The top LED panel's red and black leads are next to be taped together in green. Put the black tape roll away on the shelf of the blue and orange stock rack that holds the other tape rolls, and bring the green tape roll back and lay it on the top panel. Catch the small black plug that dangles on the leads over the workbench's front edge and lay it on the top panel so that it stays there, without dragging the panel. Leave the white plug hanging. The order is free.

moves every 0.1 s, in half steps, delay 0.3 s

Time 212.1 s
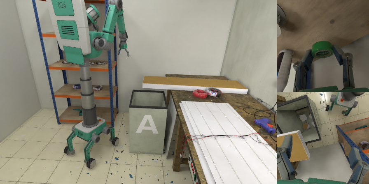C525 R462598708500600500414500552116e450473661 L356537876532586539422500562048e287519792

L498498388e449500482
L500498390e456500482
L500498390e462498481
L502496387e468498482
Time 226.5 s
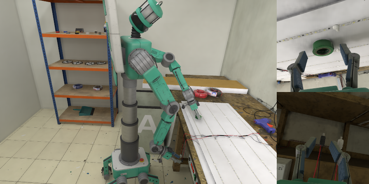C525 R582743482586550495506500600035e554633489 L628685545550587495509500600076e564582599

L493484504
hold
hold
hold
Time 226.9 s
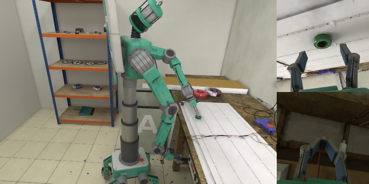C525 R585745481586550495506500600013e552635487 L626678545550587495509500600076e566575603

L496496501
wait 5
L497498505
hold
hold
hold
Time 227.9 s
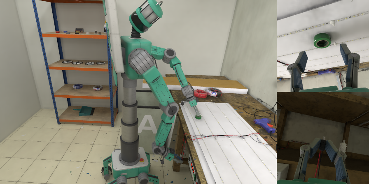C525 R585745481586550495506499600013e552634487 L626678546550587495509500600076e566575603

R492488502499500506500 L490484502
R484476503500498512500 L480468504
R475458505500498522500 L466450505
R464446503502500530500 L456438507
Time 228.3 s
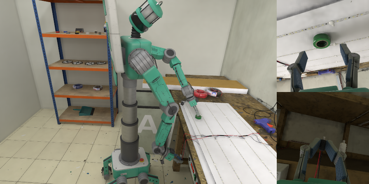C525 R585745481586550495506499600013e552635487 L626678546550587495509500600076e566575603

R460438504501500536500 L453430507e506444527
R460436502501500536500 L455432507e502446530
R466430503501500536500 L462448506e502464520
R470424502501500536500 L474464503
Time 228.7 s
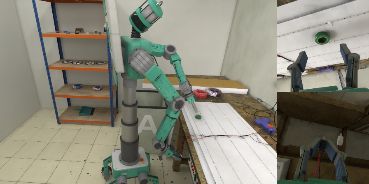C525 R580738482578563496505500600013e564624492 L620669547550586495509500600076e567566608

R478410502502500532500 L486482503
R486396503501500526500 L494492501
R496388501500500522500
R500386500500502522500e542372506
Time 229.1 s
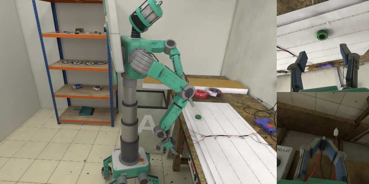C525 R573724482559581497505500600013e579605497 L613658547550586495509500600076e567557613

R504388499502500522500e536366497
R508390498502500522500
R524394487501498524500
R542406475501496526500
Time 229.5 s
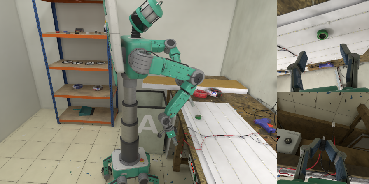C525 R572702482543590497505500600013e589581498 L612658547550587495509500600076e567556613

R564430461499490525500
R580458449498486521500
R590480441497484517500
R594492438497484515500
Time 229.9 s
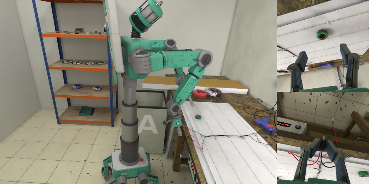C525 R577680479527596499504500600013e594551492 L612658547550587495509500600076e567556613

R592496439497484515500
R592494441496484513500
R590494441498484513500
R590496441498484513500
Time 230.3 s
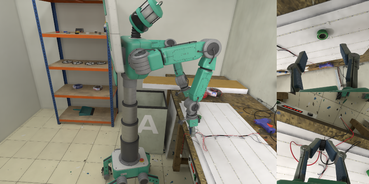C525 R595675468514599499492502600013e595538476 L612658547550587495509500600076e567556613

R590496441496486513500
R590496441496486513500
R590496441496484513500
R588496442496484513500
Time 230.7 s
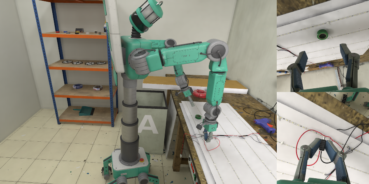C525 R615675455504600499481501598013e595538456 L612658547550587495509500600076e567556613

R581496445496486513500
R574502451498488511500
R552514465499490506500
R529526480499494504500
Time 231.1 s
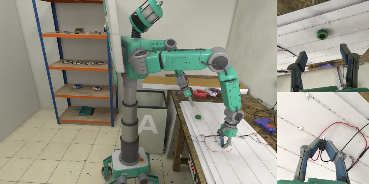C525 R634675443494600497469501595013e594547444 L612658547550587495509500600076e567556613

R511534494
R502538500
R498536502
R496530503
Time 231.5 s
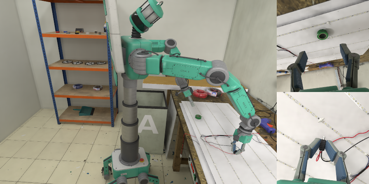C525 R646679435487599495463499593013e594563442 L612658547550587495509500600076e567556613

R496516503
hold
hold
hold
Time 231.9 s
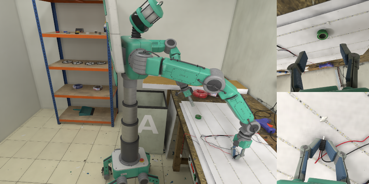C525 R647687434487599495463500593013e593573444 L612658547550587495509500600076e567556613

hold
hold
R496496501
hold
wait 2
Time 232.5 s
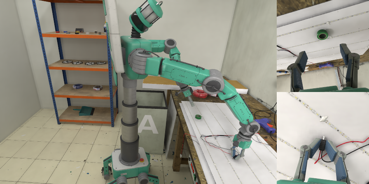C525 R647687434487599495463500593013e593574444 L612657547550587495509500600076e567556613

R496494501
hold
hold
hold
hold
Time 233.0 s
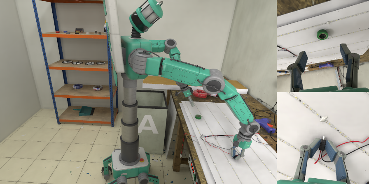C525 R647687434487599495463500593013e593573444 L612658547550587495509500600076e567556613

R496494503500500500528
hold
hold
R495496503
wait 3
